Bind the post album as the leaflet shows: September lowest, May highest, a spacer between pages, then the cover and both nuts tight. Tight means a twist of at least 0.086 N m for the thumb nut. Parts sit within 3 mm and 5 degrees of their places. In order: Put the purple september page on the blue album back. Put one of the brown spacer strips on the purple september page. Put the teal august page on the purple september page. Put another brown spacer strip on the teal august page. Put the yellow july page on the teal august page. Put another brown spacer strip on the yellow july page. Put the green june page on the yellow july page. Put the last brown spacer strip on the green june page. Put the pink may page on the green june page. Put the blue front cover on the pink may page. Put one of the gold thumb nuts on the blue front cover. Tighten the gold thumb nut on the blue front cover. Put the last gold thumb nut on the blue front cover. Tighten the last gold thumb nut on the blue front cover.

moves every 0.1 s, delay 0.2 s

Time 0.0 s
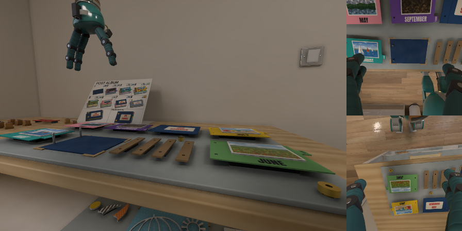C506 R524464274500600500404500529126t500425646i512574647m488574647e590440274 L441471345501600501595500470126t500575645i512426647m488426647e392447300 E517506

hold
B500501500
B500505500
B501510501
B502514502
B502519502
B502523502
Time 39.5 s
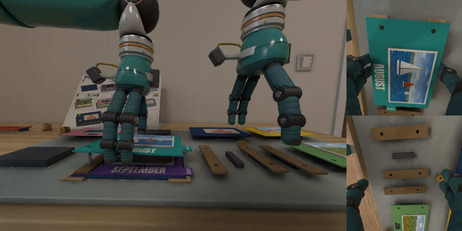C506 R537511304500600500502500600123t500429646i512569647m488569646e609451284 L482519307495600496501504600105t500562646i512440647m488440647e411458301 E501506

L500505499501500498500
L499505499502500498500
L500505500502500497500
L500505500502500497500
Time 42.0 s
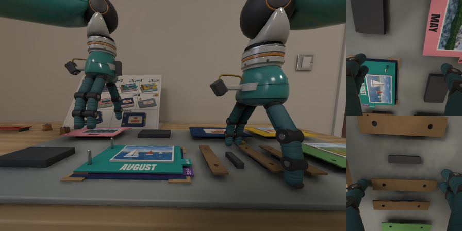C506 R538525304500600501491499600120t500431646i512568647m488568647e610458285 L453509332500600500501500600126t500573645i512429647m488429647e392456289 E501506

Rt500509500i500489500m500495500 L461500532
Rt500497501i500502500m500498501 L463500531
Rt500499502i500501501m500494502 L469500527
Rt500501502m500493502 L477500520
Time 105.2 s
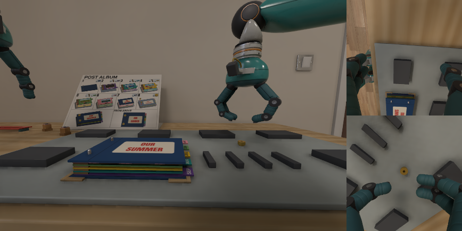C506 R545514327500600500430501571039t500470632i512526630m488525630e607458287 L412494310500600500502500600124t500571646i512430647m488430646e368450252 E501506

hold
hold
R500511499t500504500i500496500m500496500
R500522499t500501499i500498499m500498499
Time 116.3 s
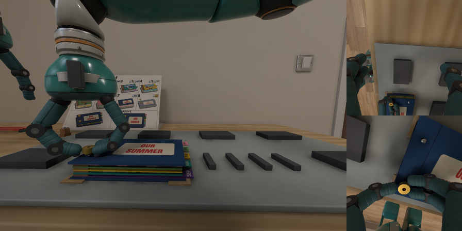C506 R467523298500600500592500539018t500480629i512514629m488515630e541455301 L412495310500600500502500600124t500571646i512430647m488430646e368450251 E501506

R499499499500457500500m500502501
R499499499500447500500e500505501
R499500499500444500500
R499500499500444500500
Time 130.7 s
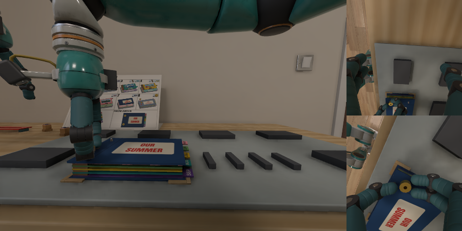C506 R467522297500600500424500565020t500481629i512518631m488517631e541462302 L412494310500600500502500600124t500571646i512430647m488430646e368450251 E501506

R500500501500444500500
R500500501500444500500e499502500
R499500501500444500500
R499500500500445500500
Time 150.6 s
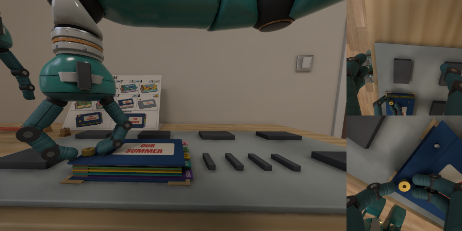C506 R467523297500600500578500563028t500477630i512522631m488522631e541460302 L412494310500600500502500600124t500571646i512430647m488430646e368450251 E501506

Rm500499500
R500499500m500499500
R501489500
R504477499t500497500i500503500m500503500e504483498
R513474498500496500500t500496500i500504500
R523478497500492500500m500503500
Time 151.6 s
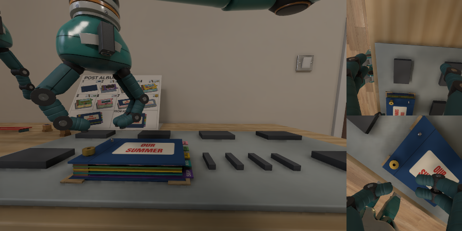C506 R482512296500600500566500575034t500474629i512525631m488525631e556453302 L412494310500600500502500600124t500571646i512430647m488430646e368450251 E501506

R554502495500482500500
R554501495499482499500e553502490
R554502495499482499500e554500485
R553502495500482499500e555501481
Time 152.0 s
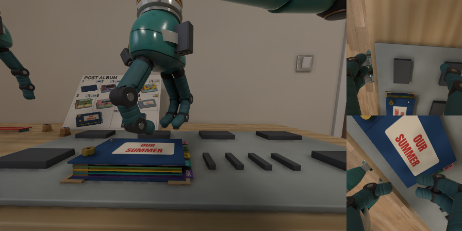C506 R502513294500600501547500588034t500474629i512525631m488525631e579455300 L412494310500600500502500600124t500571646i512430647m488430646e368450251 E501506

R553502494500483499500e553504477
R554501495499483499500
R554501495499483500500
R553501495500482500500
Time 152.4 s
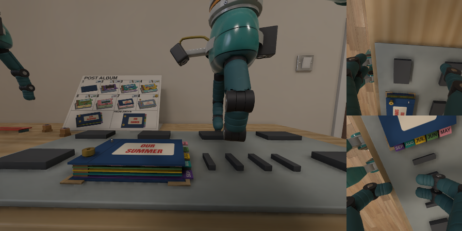C506 R525513291500600501522499597034t500474629i512525631m488525631e603457289 L412494310500600500502500600124t500571646i512430647m488430646e368450251 E501506

R553501494500482499500
R554501495500482499500
R553501495499482500500
R553502495499482500500
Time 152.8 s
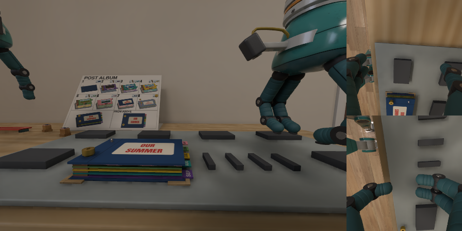C506 R549514289500600501496499600034t500474629i512525631m488525631e624457269 L412494310500600500502500600124t500571646i512430647m488430646e368450251 E501506

R554502495500482499500
R554501495501482499500
R553500495500482500500
R553501495500483500500
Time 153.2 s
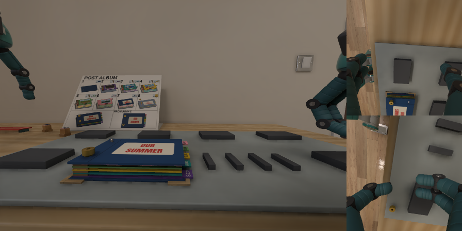C506 R572515286500600500470500595034t500474629i512525631m488525631e635452241 L412494310500600500502500600124t500571646i512430647m488430646e368450251 E501506

R546501495500485499500e500489456
R537501496500487499500e499494469
R522500498500492500500
hold
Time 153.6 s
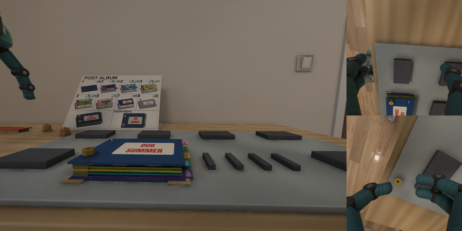C506 R593515284500600500448500586034t500474629i512525631m488525631e635446222 L412494310500600500502500600124t500571646i512430647m488430646e368450251 E501506

hold
R499500500500500499500
R500501500t500504500i500497500m500497500
R499509500t500503500i500499500m500499500
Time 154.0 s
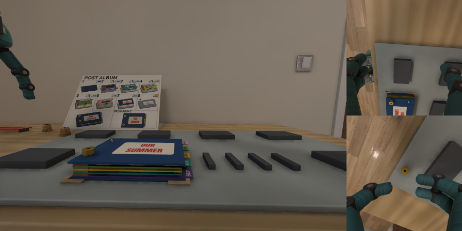C506 R597515284500600500444500583034t500474629i512525631m488525631e635446220 L412494310500600500502500600124t500571646i512430647m488430646e368450251 E501506

R498520500i500498500m500498500
R498528500
R499530500t500502499i500498499m500498499
R499525500t500499500i500499500m500499500
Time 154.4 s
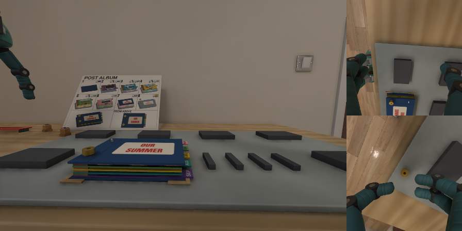C506 R596522284500600500444500583030t500476629i512523631m488523631e635447222 L412494310500600500502500600124t500571646i512430647m488430646e368450251 E501506

R500516500t500501500i500498500m500498500
R500508500t500499500i500500501m500500501
Rt500502499i500498499m500499500
Rt500504499i500497499m500497500
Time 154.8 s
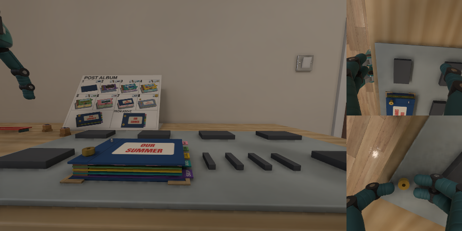C506 R596529284500600501444499583028t500477629i512522630m488521629e636447224 L412494310500600501502499600124t500571646i512430647m488430646e368450251 E501506

Rt500505498i500496498
Rt500504499m500497500
Ri500497499m500496500
Ri500498500
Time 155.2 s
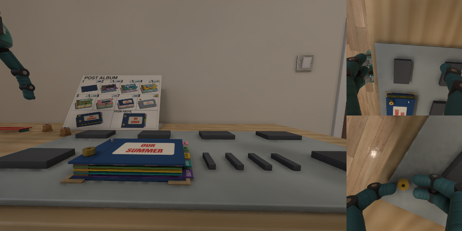C506 R596529284499600502444498583021t500481627i512518629m488520629e635447224 L412494310500600500502500600124t500571646i512430647m488430646e368450252 E501506

Rt500501500m500496500
Rt500502500i500499500m500496500
Ri500498500m500495500
Rt500502500
Rt500502500i500498500m500497501
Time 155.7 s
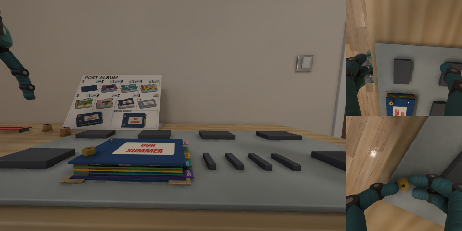C506 R596529284500600501444499583016t500483627i512516629m488516628e635447224 L412494310500600500502500600124t500571646i512430647m488430646e368450252 E501506

Rt500502500i500498500m500498501
Rt500503500i500498500
Rt500501500
Rt500500501i500499501m500500501
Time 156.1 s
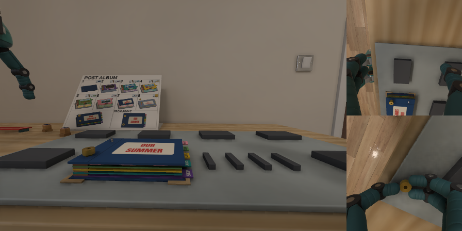C506 R596530283500600500444500583011t500486628i512514629m488513629e636447224 L412494310500600500502500600124t500571646i512430647m488430646e368450251 E501506

hold
R500501500t500501500i500499500m500499500
Ri500498499
Rt500503499i500497499m500498500
hold
hold
Ri500498500
hold
Rm500498499
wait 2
R500488500
R499476500
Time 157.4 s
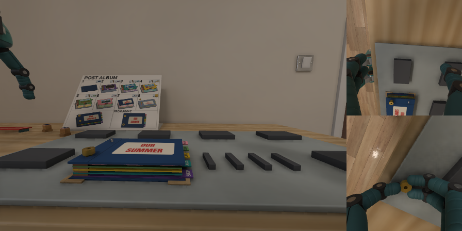C506 R596530283500600500444500583008t500487628i512512630m488512629e636448225 L412494310500600500502500600124t500571646i512430647m488430646e368450251 E501506

R492468502500498500500
R482468504500495500500
R468479508500490500500
R457493511499485500500t500503499i500496499m500497500
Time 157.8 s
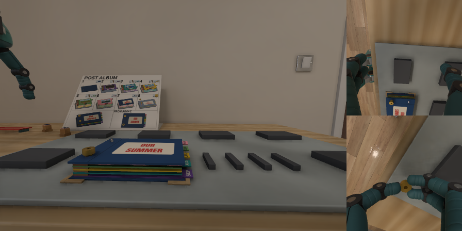C506 R592518285500600500442500581009t500487628i512513630m488512629e635447224 L412494310500600500502500600124t500571646i512430647m488430646e368450251 E501506

R450499513499482500500i500497499m500498500
R447500514500482500500e489518564
R446500514500482500500m500498499e481514565
R447500514500482500500
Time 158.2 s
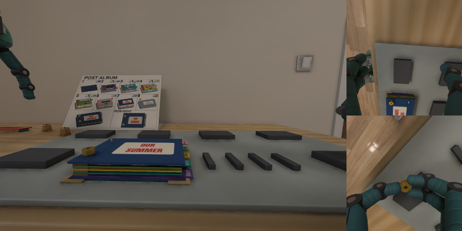C506 R572516290500600500424500564008t500487629i512512630m488511630e633454248 L412494310500600500502500600124t500571646i512430647m488430646e368450251 E501506

R447500514500482500500
R446500514500482500500
R447500513500482500500
R447500513500482500500
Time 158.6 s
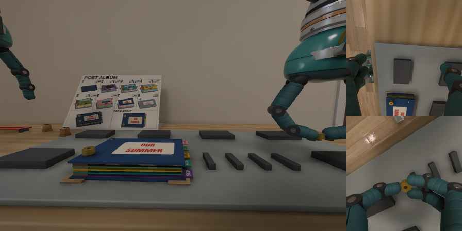C506 R549516296500600500409501542008t500487629i512512630m488511630e620460275 L412494310500600500502500600124t500571646i512430647m488430646e368450251 E501506

R447500513500482501500e452505539
R447500514501482501500e451501533
R447500513501482501500
R447500513500482500500
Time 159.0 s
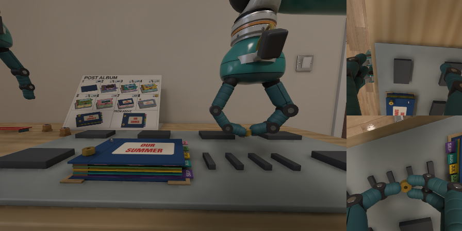C506 R523516303500600500401500512008t500487629i512512630m488511630e599462293 L412494310500600500502500600124t500571646i512430647m488430646e368450251 E501506

R447500514500483500500
R447500514501483501500
R447500513501482501500t500503499i500497498m500497498
R447500513500482500500t500504499i500496498
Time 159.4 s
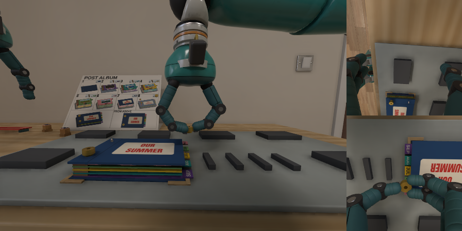C506 R500516309500600500401500486008t500487629i512512630m488511630e576464302 L412494310500600500502500600124t500571646i512430647m488430646e368450251 E501506

R447500513500482500500t500504498m500496498e447497503
R448500514501482501500e448496499
R449499513501482501500t500505498i500496498e451498495
R454501512501483501500e453500493
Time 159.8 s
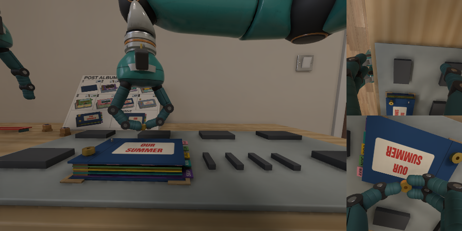C506 R480516314501600499407501463007t500487629i512512630m488511630e553463304 L412494310500600500502500600124t500571646i512430647m488430646e368450251 E501506

R467507509501489501500
R482512505500495501500
R493508503t500503498
Ri500497499m500497499
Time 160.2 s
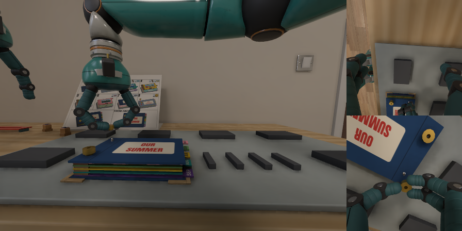C506 R464519318501600499415500447007t500487629i512512630m488511630e537464301 L412494310500600500502500600124t500571646i512430647m488430646e368450251 E501506

hold
R500500500501500500500
Rt500503499
hold
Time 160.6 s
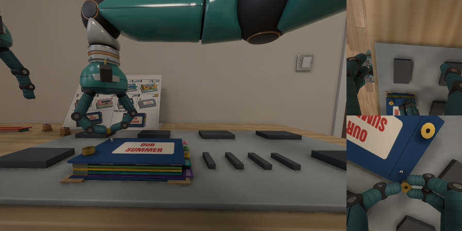C506 R464519318500600500415500447007t500487629i512512630m488511630e537465301 L412494310500600500502500600124t500571646i512430647m488430646e368450251 E501506

R501500499
R502501499
R504501498
R505501497
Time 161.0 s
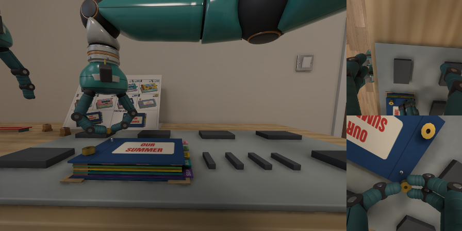C506 R465519318500600500415500447008t500487629i512512630m488511630e537465302 L412494310500600500502500600124t500571646i512430647m488430646e368450251 E501506

R505502497
R504502497
R504502497
R504502498
